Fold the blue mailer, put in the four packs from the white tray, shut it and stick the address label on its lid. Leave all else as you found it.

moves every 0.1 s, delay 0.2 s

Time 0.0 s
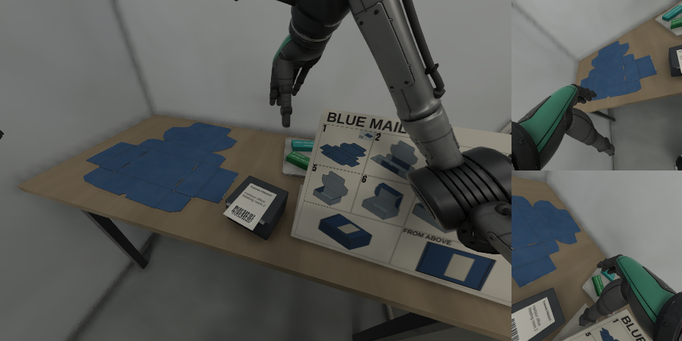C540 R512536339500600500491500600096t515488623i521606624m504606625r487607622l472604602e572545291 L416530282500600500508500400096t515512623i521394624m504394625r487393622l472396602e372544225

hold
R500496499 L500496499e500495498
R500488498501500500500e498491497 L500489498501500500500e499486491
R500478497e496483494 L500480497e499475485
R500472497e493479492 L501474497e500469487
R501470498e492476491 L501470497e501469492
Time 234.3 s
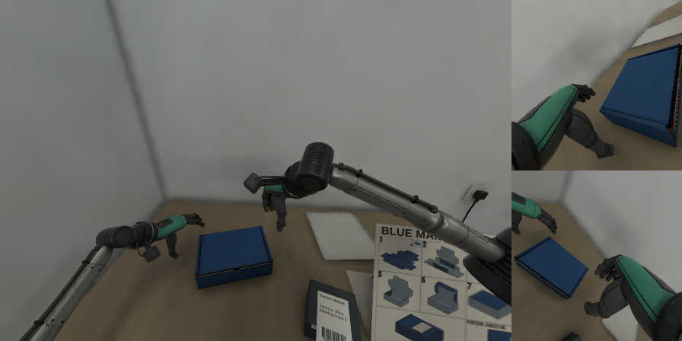C527 R514578337499600499468500595060t515510624i521584625m504584626r487585621l473586609e598559286 L441623350522593530454537419096t515513622i521390622m504391623r488391620l472393601e408608233

R532454498499498500500 L503503463515487495500t500493502i500505502m500503501
R527461497499498499500 L502503463515487496500t500499501i500502501m500502501l500499500
R515478497 L502504464514487496500t500495502i500502501l500500501
L501501467515487497500t500503499i500499500m500501501
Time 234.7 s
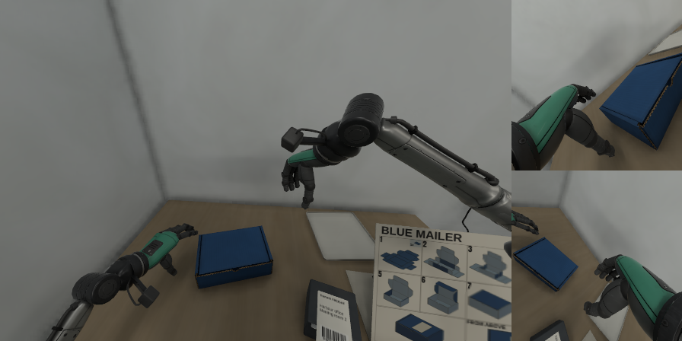C527 R526560336499600499464501593060t515510624i521584625m504584626r487585621l473586609e604552282 L442623336521583552472556422096t515510623i521394624m504392624r488392621l472395602e416612208

L499500470515487497500
R500501501 L499500473515487498500t500503499
L499502476515487499500
L499503482512490499500
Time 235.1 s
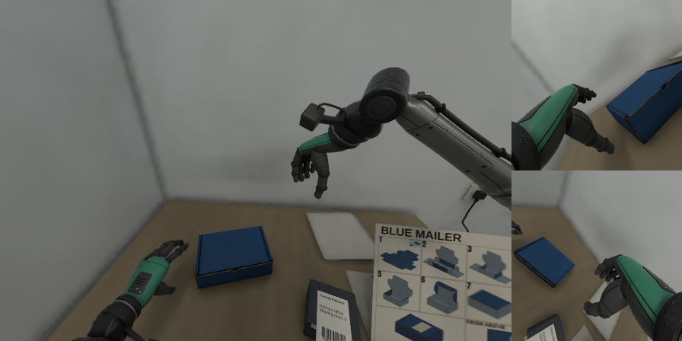C527 R529557335500600498464502593060t515510624i521584625m504584626r487585621l473586609e604551282 L442622324513569571488572432096t515511623i521394624m504393625r488393621l473397603e428610188

L499502490507494500500
L500501497
L500501500500500500500
hold
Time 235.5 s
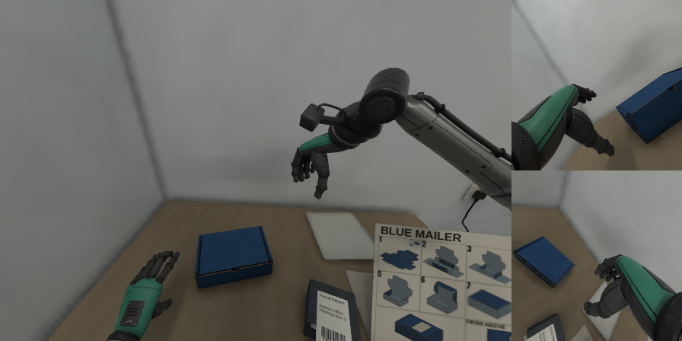C527 R529557336500600498464502593060t515510624i521584625m504584626r487585621l473586609e604551283 L441622318504558581496581442096t515512623i521394624m504394625r488393621l473397603e432607182

hold
hold
B497498496
B491493488
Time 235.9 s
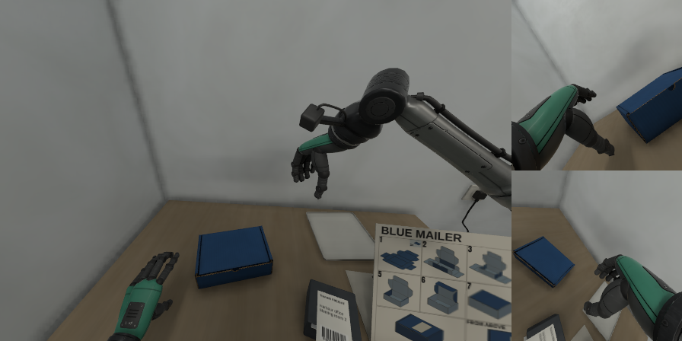C527 R529557336500600498464502593060t515510624i521584625m504584626r487585621l473586609e604551282 L441623318505559581496581442096t515512623i521394624m504394625r488393621l472397603e432607182

B484488479
L503497498 B477483470
B470479462
B464475454
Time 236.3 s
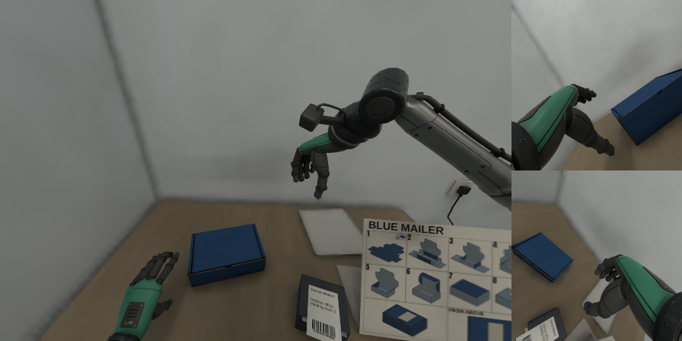C527 R529557335500600498464502593060t515510624i521584625m504584626r487585621l473586609e604551282 L442623318505559581496581441096t515512623i521394624m504394625r488393621l472397603e432607182

B460472449
B456469444
B454468441
B452467439
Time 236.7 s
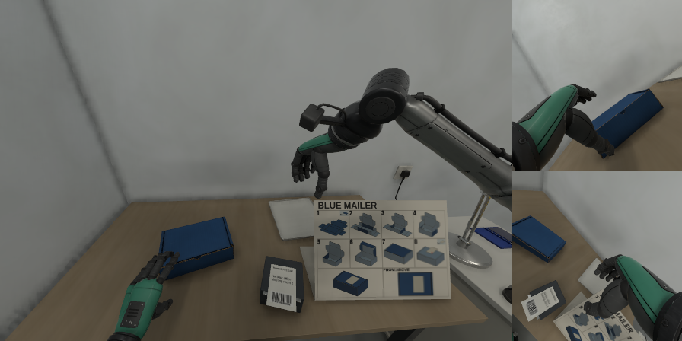C527 R529557335500600498464502593060t515510624i521584625m504584626r487585621l473586609e604551282 L442623318505559581496581441096t515512623i521394624m504394625r488393621l472397603e432607182

B453468440
B454468442
B457471446
B461473451
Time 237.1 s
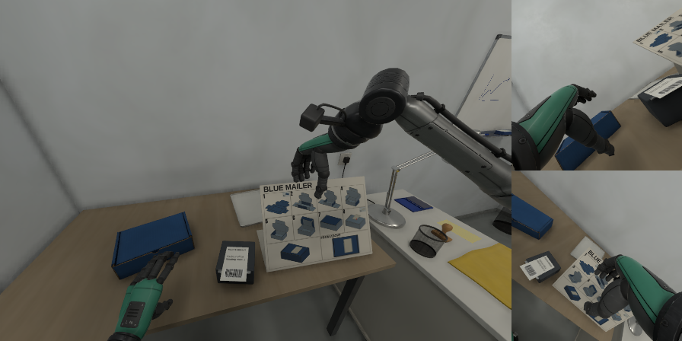C527 R529557336500600498464502593060t515510624i521584625m504584626r487585621l473586609e604551283 L441622318505559581496581442096t515512623i521394624m504394625r488393621l472397603e431607182

B467477457
B473480464
B479485473
B487490483
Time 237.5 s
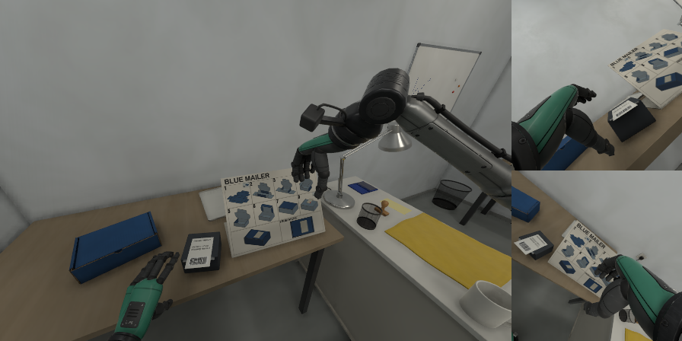C527 R529557336500600498464502593060t515510624i521584625m504584626r487585621l473586609e604551283 L441622318504558581496581442096t515512623i521394624m504394625r488393621l472397603e431607183

hold
hold
hold
hold
